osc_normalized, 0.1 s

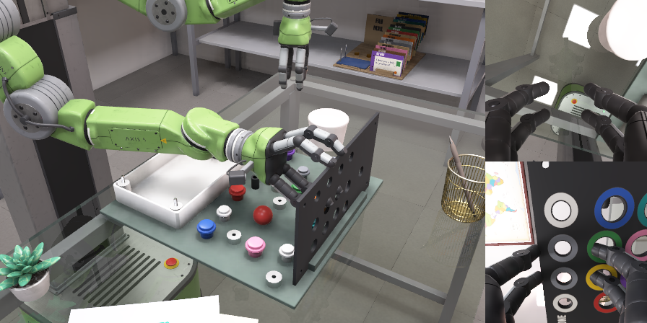R 697 -41 137, 100 -1 1, 1 0 -100, 56, tips 18 -36 146, 18 36 146, -18 36 146, -18 -36 146. L 446 312 111, 0 0 -100, 34 -94 0, 39, tips 18 28 147, 18 -27 146, -18 -27 146, -18 27 146. Base. Camera 912 -600 551, -47 69 -55, 84 55 -2

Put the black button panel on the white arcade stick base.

[0.001, -0.003, 0.015, 0.000, 0.000, 0.000, 0.35, 0.000, 0.000, 0.000, 0.000, 0.000, 0.000, 0.000, 0.000, 0.000, 0.000, 0.000, 0.000, 0.000, 0.000, 0.000, 0.000, 0.000, 0.000, 0.38, 0.000, 0.000, 0.000, 0.000, 0.000, 0.000, 0.000, 0.000, 0.000, 0.000, 0.000, 0.000, 0.000, 0.000, 0.000]
